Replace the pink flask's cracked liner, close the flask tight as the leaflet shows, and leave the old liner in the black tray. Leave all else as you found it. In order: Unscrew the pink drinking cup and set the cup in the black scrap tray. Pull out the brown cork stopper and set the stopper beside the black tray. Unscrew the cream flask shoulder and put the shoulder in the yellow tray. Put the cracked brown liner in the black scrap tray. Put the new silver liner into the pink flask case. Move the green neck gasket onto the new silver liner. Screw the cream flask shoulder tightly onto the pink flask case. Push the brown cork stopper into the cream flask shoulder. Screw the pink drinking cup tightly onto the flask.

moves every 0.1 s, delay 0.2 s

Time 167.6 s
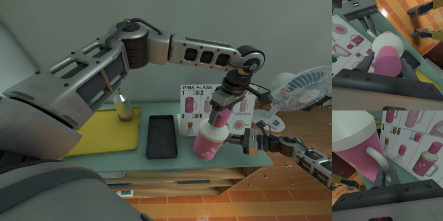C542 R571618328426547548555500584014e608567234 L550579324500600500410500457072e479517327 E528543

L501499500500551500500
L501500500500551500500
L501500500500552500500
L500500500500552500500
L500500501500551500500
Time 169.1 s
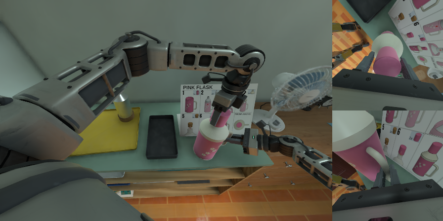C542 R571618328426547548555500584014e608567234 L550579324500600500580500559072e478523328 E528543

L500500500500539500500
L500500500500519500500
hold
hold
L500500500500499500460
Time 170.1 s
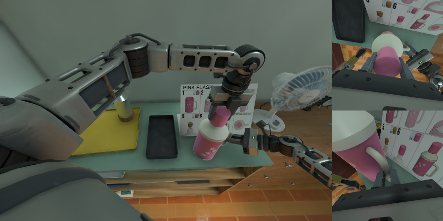C542 R571618328426547548555500584014e608567234 L551579324500600500600500498057e478524328 E528543

L500500500500458500500
L500500501500450500500
L501500501500449500500e501494499
L501500500500448500500
L501500500500448500500
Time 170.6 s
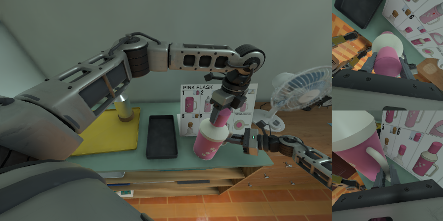C542 R571618328426547548555500584014e608567234 L550579324500600500582500557057e478524328 E528543

L500500500500448500500
L500500501500448500500
L500500501500448500500
L501500501500448500500
L501499501500448499500
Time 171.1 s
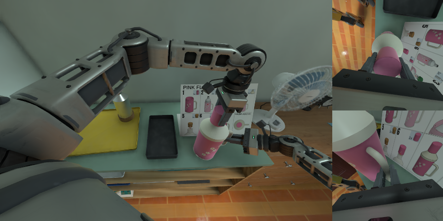C542 R571617328426547548555501584014e608567234 L550579324500600500497500600057e479521328 E528543

L501499501500448499500
L501499501500449499500
L501500501500449499500e500493499
L501500501500448499500
L502499501500448499500
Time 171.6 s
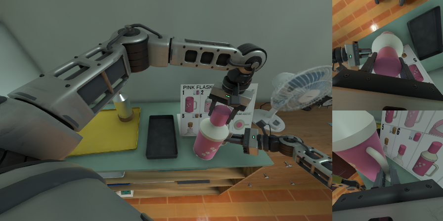C542 R571617328426548548555501584014e608567234 L550579324499600500415500553057e479520327 E528543

L502499501500448499500
L501499501500448499500
L500500501501448499500
L500500501501448499500
L500500502500448499500
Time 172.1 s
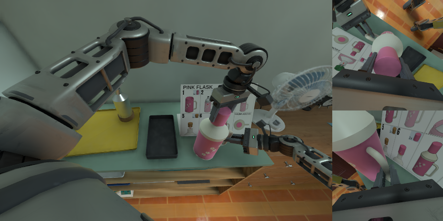C542 R571617328426548548555500584014e608567234 L551578324499600500409499459057e479516326 E528543

L500499502500452499500
L500499501500470500500
L500496501
L500487501
L500477501
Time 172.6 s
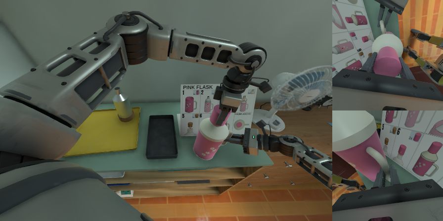C542 R571617328426547548555500584014e608567234 L551578324500600499463500407057e479514326 E528543

L500470501
L501469500
L501481499
L501494500500500501500
hold
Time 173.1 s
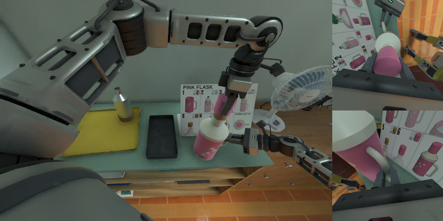C542 R571617328426547548555500584014e608567234 L551564324501600500463500407057e478508325 E528543

L500500500
L498499500500502500500
L489489506500512500500
L478481513500523500500
L466492520500526500500
